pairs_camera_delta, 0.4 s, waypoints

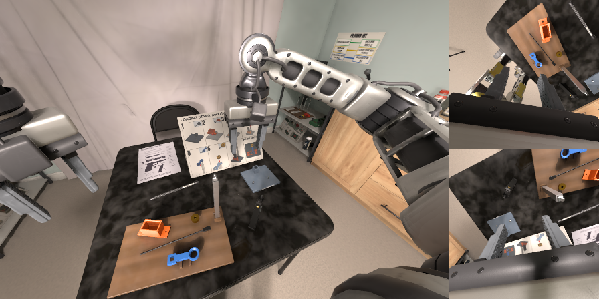R 58 -9 401, 0 79 61, -97 14 -18, 62. L -239 72 227, 0 79 61, 56 -51 65, 50. Base. Camera 1285, 0 -79 -61

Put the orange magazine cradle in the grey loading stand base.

R: position x=-83 y=-11 z=+92 rotation rx=+0.5 ry=+20.8 rz=+16.0 | L: position x=+0 y=+0 z=+0 rotation rx=+0.0 ry=+0.0 rz=+0.0 | base forward=+0 left=+0 turn_left=+0.0
